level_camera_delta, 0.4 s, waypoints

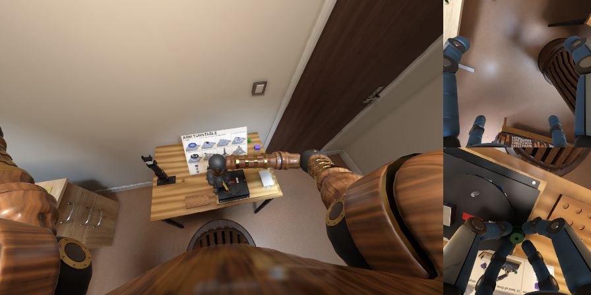R -18 889 316, 0 100 1, -97 0 25, 31, tips 0 -25 179, 26 0 179, 0 25 179, -25 0 178. L -660 567 -194, 1 100 0, 19 -1 98, 195, tips 0 110 179, 110 0 179, 0 -110 179, -110 0 179. Base. Camera 988, 0 84 55, 100 0 0

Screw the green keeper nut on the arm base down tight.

R501500500499402500499t500500500i499500500m500500500r500500500 L500500500 B500500499
